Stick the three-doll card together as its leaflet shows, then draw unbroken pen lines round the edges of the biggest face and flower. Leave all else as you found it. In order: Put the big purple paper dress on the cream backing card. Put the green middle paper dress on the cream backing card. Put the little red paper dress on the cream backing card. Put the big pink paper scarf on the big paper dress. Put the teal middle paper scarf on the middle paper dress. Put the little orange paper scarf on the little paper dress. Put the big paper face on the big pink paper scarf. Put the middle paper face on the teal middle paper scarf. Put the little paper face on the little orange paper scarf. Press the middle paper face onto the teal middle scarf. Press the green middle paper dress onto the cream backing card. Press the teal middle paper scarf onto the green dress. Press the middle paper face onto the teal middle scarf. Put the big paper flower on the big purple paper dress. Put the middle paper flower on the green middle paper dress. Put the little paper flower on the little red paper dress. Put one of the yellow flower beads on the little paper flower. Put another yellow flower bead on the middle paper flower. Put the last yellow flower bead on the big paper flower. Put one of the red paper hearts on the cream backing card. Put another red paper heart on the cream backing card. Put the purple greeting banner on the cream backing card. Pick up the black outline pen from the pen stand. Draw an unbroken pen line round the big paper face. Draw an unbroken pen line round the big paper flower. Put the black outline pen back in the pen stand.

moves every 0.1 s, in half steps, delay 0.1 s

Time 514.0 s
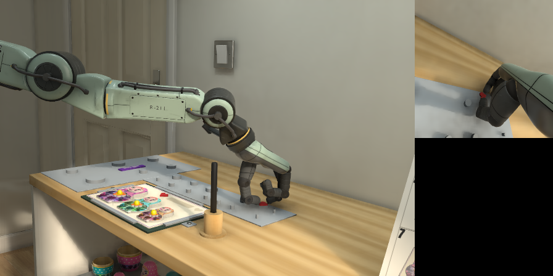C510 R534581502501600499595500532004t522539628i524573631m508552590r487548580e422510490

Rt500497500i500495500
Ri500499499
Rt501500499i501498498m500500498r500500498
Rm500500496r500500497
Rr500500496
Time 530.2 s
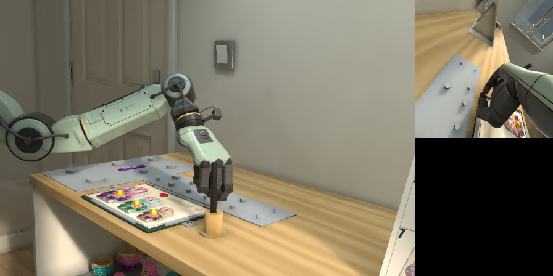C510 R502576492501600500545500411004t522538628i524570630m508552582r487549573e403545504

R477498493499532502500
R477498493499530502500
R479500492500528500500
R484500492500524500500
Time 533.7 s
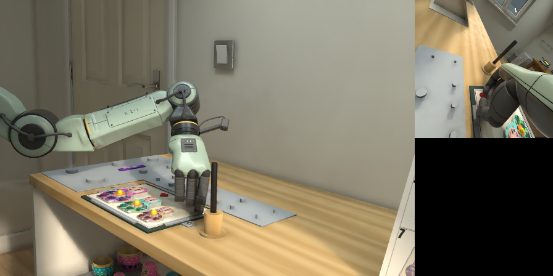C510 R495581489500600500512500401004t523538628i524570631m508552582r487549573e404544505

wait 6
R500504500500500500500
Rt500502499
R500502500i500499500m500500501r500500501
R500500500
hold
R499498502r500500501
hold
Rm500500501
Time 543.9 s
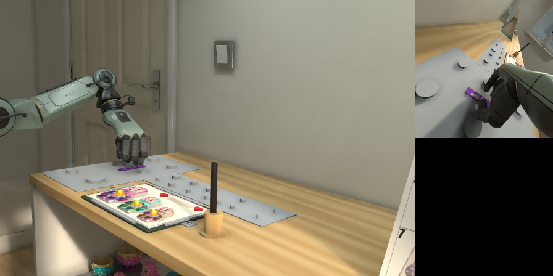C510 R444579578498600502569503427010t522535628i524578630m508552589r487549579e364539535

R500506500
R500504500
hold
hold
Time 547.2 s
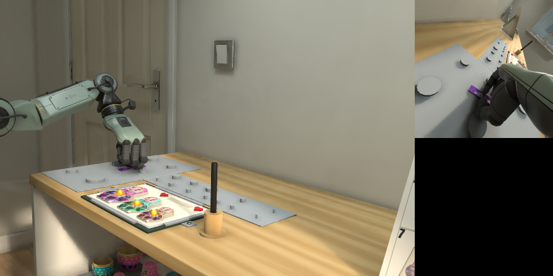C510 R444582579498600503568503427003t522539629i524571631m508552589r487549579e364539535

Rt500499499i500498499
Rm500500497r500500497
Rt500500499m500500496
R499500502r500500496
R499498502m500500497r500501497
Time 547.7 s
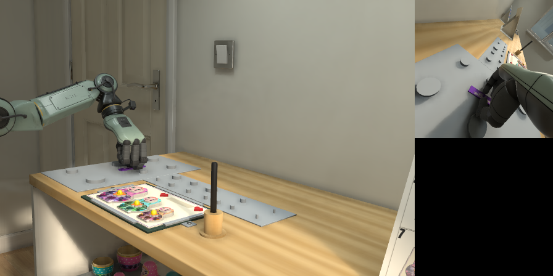C510 R445582579498600502568503427004t522538628i524571631m508552586r487549577e364539535

Rm500500497
Rt500502500i500497499r500501498
R499498502r500500499
hold
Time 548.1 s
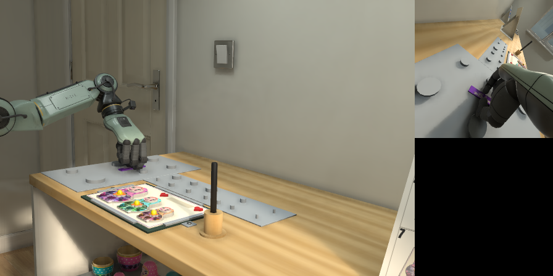C510 R445582579498600502568503427003t522539628i524571631m508552583r487550573e364539535

R499498502i501496498
R500498500
R501498498
hold
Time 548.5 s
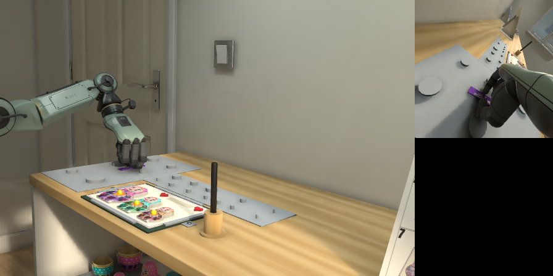C510 R444581579498600502568503427003t522538629i524570631m508552583r487550573e364539535

hold
hold
R500498500
hold
R500498500
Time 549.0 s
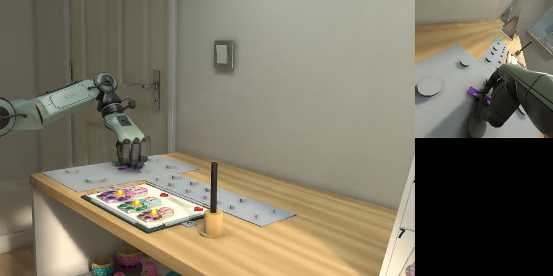C510 R445581579498600502568503427003t522538629i525570631m508552583r487550573e364539535

hold
R498498499t501503498i500498499
R498496499
hold
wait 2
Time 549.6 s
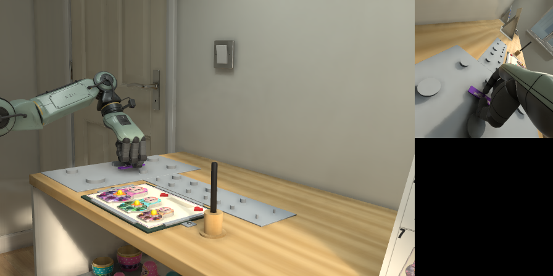C510 R444580579498600502568503427003t523538628i524570631m508552583r487550573e364539535

R500496500
R500492500
R500488500
R502486501
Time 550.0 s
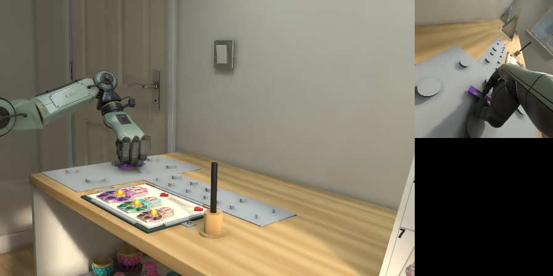C510 R444579579498600502568503427003t523538628i524570631m508552583r487550573e364539536

R503484499500498500500
R503484493500496500500
R508488484498492499500
R512492475498486499500
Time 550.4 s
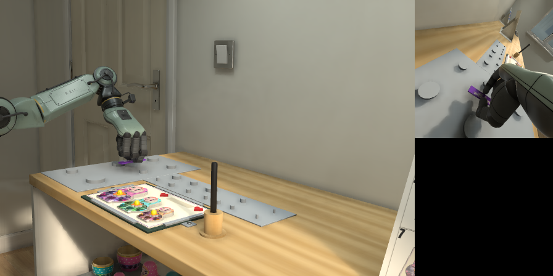C510 R445576578498600502570503428003t523538628i524570631m508552583r487550573e364539535

R517496470500482500500
R521500466500480500500
R523502458500478500500
R525500452500474500500
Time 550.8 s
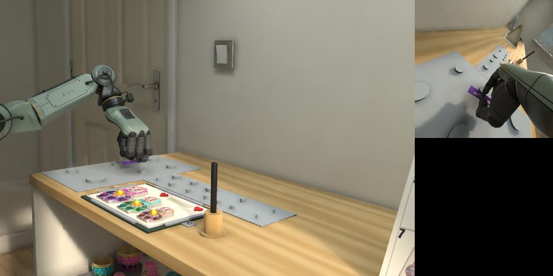C510 R449575571498600501579503439003t523538628i524570631m508552583r487550573e363543528

R523500451500474500500
R523498453500474500500
R523498453500474500500
R523500453501474498500
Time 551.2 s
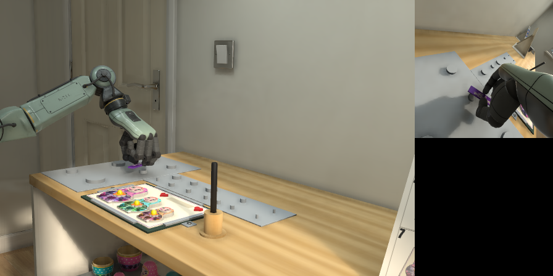C510 R455575560497600501590503457003t523538628i524570631m508552583r487550573e362546520

R524500456501474498500
R524500456500476500500
R526498455500476500500
R525500452500474500500
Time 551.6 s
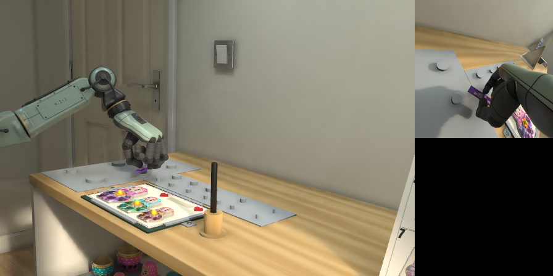C510 R460575550497600500597503475003t523538628i524570631m508552583r487550573e362548513

R525500452499474497500
R524500451501474498500
R523498453500474500500
R524498454500476500500
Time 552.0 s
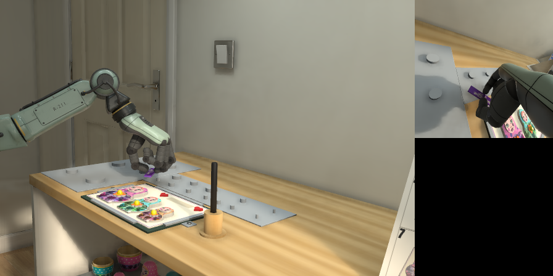C510 R465575539497600500600503496003t523538628i524570631m508552583r487550573e363549507

R526498455500476500500
R527498453500474500500
R525498452501474498500
R523500451501474498500
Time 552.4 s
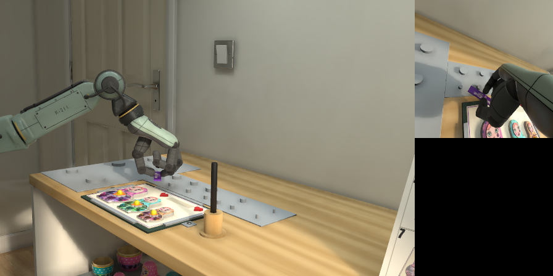C510 R471574528497600499599503516003t523538628i524570631m508552583r487550573e367548501

R523498453500476500500
R524496456500476500500
R524498456500474500500
R523500453500474500500
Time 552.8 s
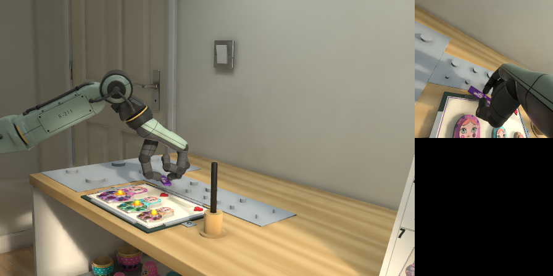C510 R477574518498600498594503535003t523538628i524570631m508552583r487550573e372545496

R523500451500474500500
R524502454500476500500
R524502456500478500500
R520500459500478500500
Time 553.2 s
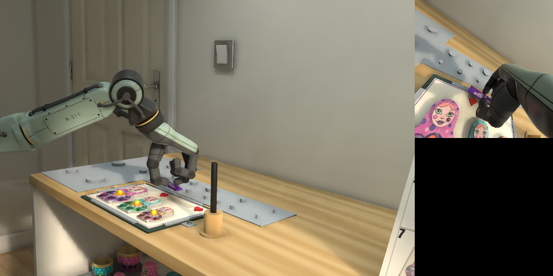C510 R482574508498600498585503552003t523538628i524570631m508552583r487550573e379541490

R517500466500480500500
R516502472500484500500
R511508481498490499500
R505514489498494499500
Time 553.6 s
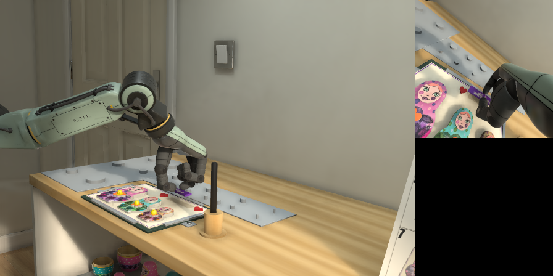C510 R486575500498600497577503564003t523538628i524570631m508552583r487550573e384537486

R503514495
R503508499
R500508500
R500508500
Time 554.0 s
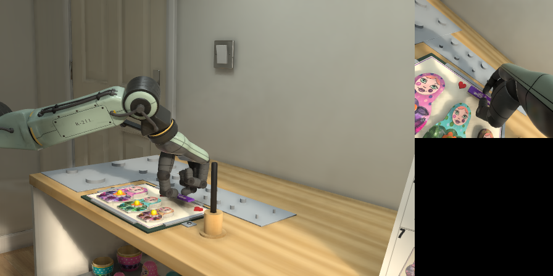C510 R487578500498600497576503565003t523538628i524570631m508552583r487550573e384537486

hold
hold
hold
hold
R500502500502500501500
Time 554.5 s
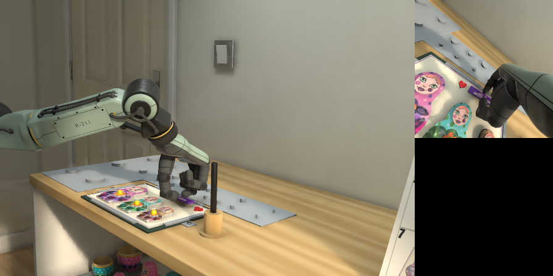C510 R487579499499600497576503565003t523538628i524570631m508552583r487550573e384537486

hold
R500502500502500501500
R500504500
R500504500501500503500
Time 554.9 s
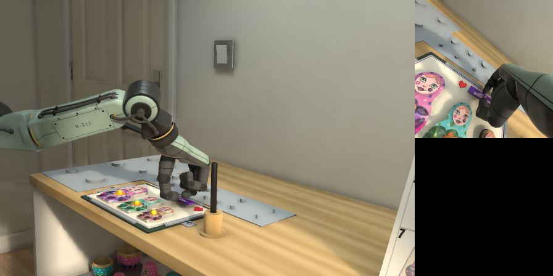C510 R487579499498600498576503565003t523538628i524570631m508552583r487550573e385537486

R500504500
R500502500502500501500
hold
hold
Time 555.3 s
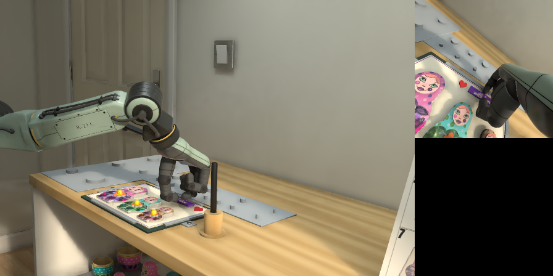C510 R487580499497600499576503565003t523538628i524570631m508552583r487550573e385537486

hold
hold
R500502500
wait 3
R500500500
R501502498
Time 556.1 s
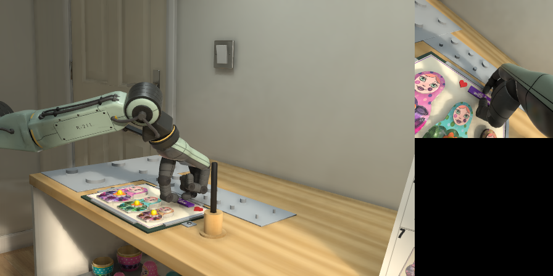C510 R487580499497600499576503565003t523538628i524570631m508552583r487550573e385537486

hold
R500502500
R500502500
R500502500
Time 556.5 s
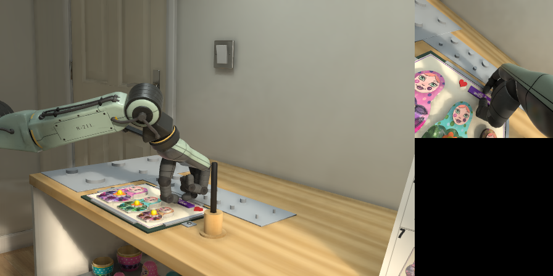C510 R487581499497600499576503565003t523538628i524570631m508552583r487550573e385537485

R500504500
hold
R498506499
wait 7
R499502502t499502499i500498500
R499500502t499501500
Rr500500501
R498498499i500499500m500500501
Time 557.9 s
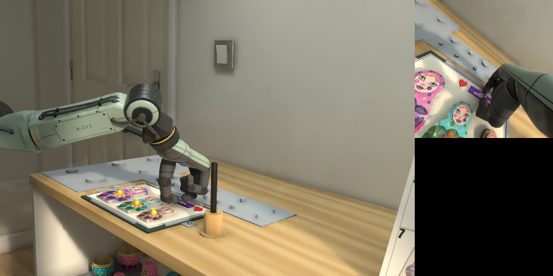C510 R487581499497600499576503565003t522538628i524570631m508552583r487550573e385537485

R498496499
hold
hold
Rr500500501
Rm500500501
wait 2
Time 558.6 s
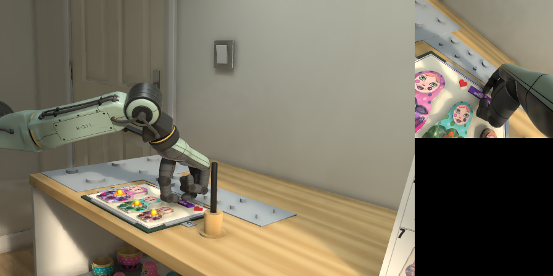C510 R487580499497600499576503565003t522539628i524570631m508552584r487550575e385537485

hold
R499498502
hold
Rt501502499i501497499
hold
hold
R500500500i500498499
R500502500
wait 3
Rt500501500i500499500
Rt500501500i500500501
Rt500499500i500501500
hold
Rt500498500i500502500
Rt500498500i500502500
Rt500498500i499503500
Rt500499500i499503500
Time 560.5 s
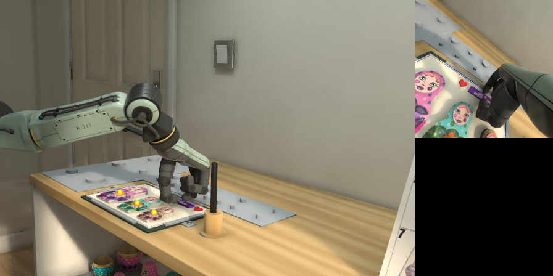C510 R487580499497600499576503565007t522536628i524573631m508552584r487550575e385537486

Rt500501500
Ri500502500
hold
R500498500
hold
R500496500
R500492500
R500488500i500501500m500500501r500500501
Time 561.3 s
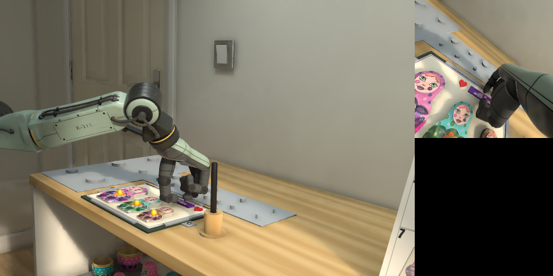C510 R487580499497600499576503565007t522537628i524575631m508552584r487550575e385537485

R500490500m500500503r500499503
Rm500500504r500499503
Rr500499503
Rm500500502
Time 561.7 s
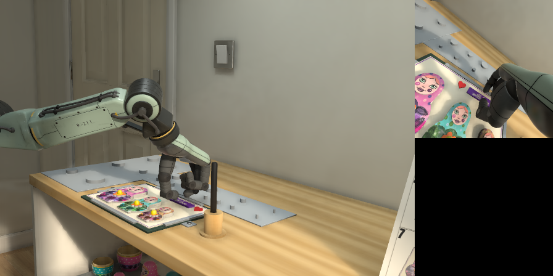C510 R487578499497600499576503565007t522537628i524575631m508552588r487549578e385536485

hold
R499496502
R499488502
R500476500
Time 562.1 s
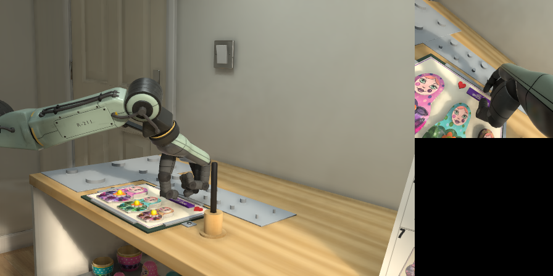C510 R487577499497600499576503565007t522537628i524575631m508552589r487548579e386536486

R502462496
R503450490500504500500
R507442481500508500500
R512434470501510498500
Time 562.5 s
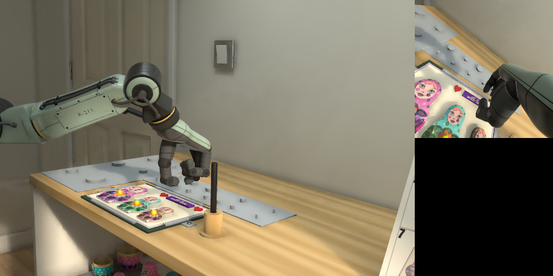C510 R488567497497600499578503563007t522537628i524575631m508552589r487548579e388535485

R514432462501514498500
R515432460501516498500
R518430462499516497500
R519432460499516497500
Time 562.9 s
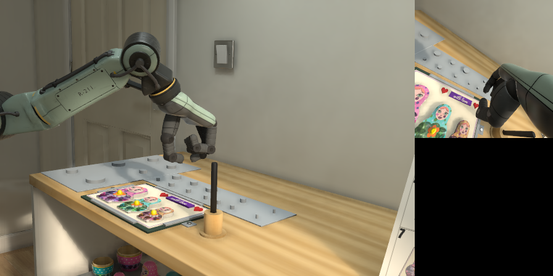C510 R491551489499600499584501554007t522537628i524575631m508552589r487548579e392530481

R521432457499516497500
R522446446499514497500
R529464432501514498500
R529480425500512500500
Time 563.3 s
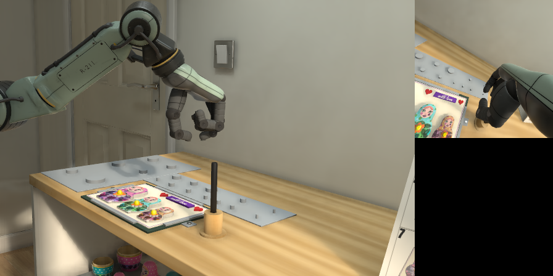C510 R496540477501600500590499543007t522537628i524575631m508552589r487548579e397524476

R528488429500510500500
R525494439500508500500
R523494449498506499500
R516494461498504499500
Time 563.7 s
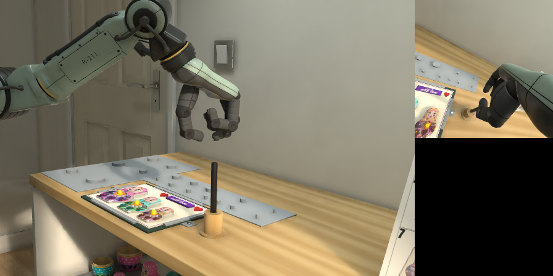C510 R502538463500600500593500538007t522537628i524575631m508552589r487548579e401517469

R508496475498504499500
R504498487
hold
hold
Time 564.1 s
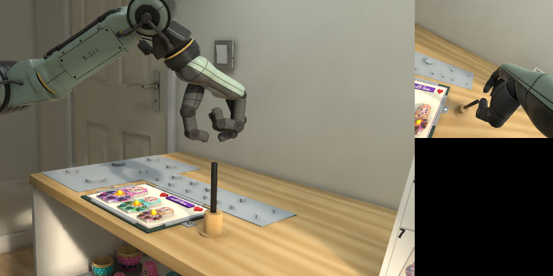C510 R504537459500600499593500536007t522537628i524575631m508552589r487548579e402516467

hold
Rt500500502i500501502m499501501
Rt501493510i499511512m499502514
Rt501476519i500530519m498512537
Rt502459517i505542514m499545554
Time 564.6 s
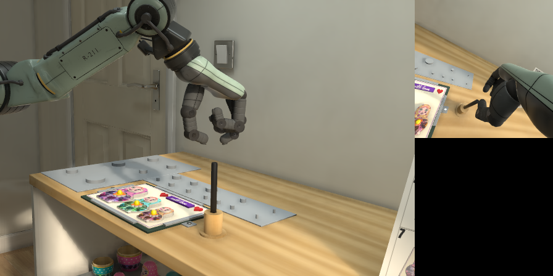C510 R504537459501600499593500536025t523528640i523590645m507554607r487548579e402516467

Rt500463509i506531505m501562544
Rt497476501i506514500m502551520
Rt496489498i504507499m502529502
Ri502504499m501515499
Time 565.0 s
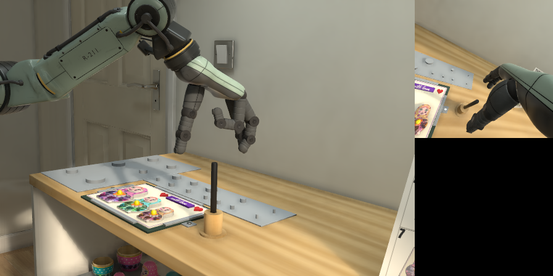C510 R504537459501600499593500536112t521489648i530623650m508617650r487548579e402516467

hold
Rt500502501i500498500m500496500
R500502500t500506501i500494501m500490500
R500508500t500510501i500492500m500488500
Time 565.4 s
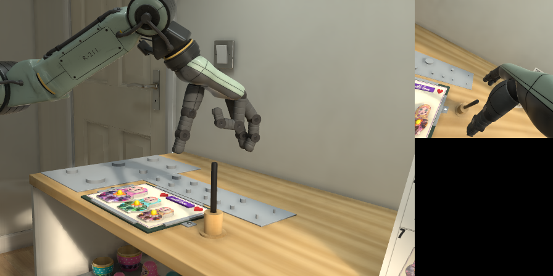C510 R504538459501600499593500536111t520489648i531621650m508619650r487548579e402516467

R500516500t500511500i500491500m500490500
R499520502t500508500i500490500m500490500
R499528502t500505499i500490500m500489500
R499534502t499504499i500490500m500489500
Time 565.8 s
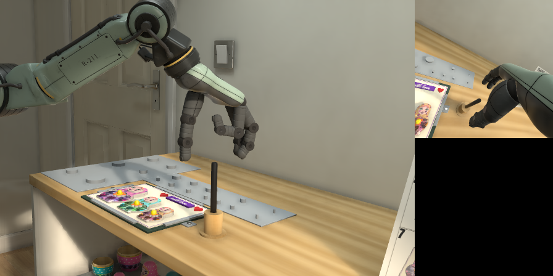C510 R504542459500600499593500536086t520501649i531608650m508605650r487548579e401517468

R499538502t500507500i500490500m500489500
R497542501t500510500i500490500m500489500
R498544499t500510500i500489500m500489500
R499542497t500510500i500489500m500489500
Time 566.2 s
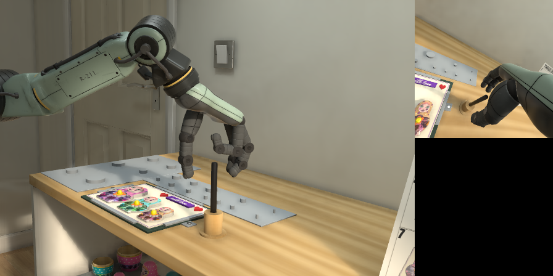C510 R503552459500600499593500536062t520511649i531595650m508591650r487548579e399520469

R500540500t500510500i500489500m500490500
R500538500t500510500i500489500m500495500
R500532500t500510500i500494500m500495500
R500526500t500510500i500495500
